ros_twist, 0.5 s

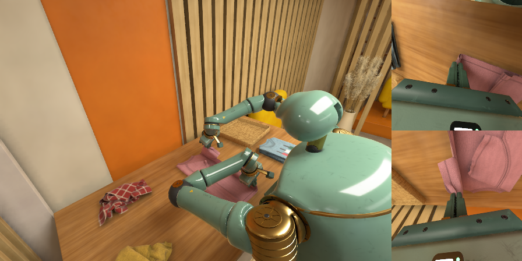R 655 -86 883, 38 -23 -90, -1 97 -25, 3. L 348 -81 815, 0 -38 -93, 0 93 -38, 2. Base. Camera 37 504 1477, 67 -55 -50, -66 -75 -6

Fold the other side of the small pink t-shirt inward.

right_twist: {linear: {x: 0.000, y: 0.152, z: -0.054}, angular: {x: -0.28, y: -0.22, z: 0.07}}
right_gripper: {position: 0.000}
left_twist: {linear: {x: 0.002, y: 0.061, z: -0.016}, angular: {x: -0.40, y: 0.00, z: 0.00}}
left_gripper: {position: 0.000}
cmd_vel: {linear: {x: 0.000, y: 0.000}, angular: {z: 0.000}}
